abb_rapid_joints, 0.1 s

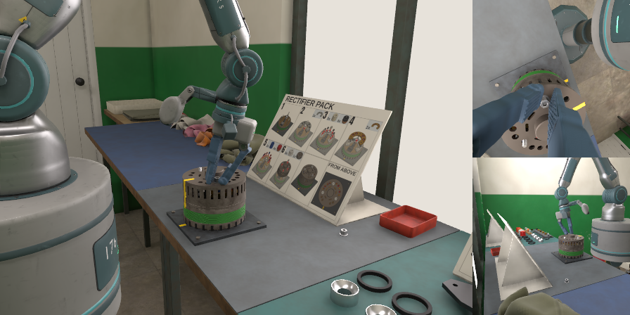R joints -19 28 129 15 36 -67, 362 153 131, -24 8 -97, -92 30 25, 13. Torso joints 255. Camera 328 -631 399, 10 96 -27, 99 -11 0
MoveAbsJ [-18.8,28.0,128.8,15.2,35.5,-66.6], vmax, fine, tool0;
g_MoveTo 13.2;
Set_torso [255.0];

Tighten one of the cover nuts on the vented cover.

MoveAbsJ [-18.0,27.8,129.7,18.3,34.7,-62.6], vmax, fine, tool0;
g_MoveTo 8.3;
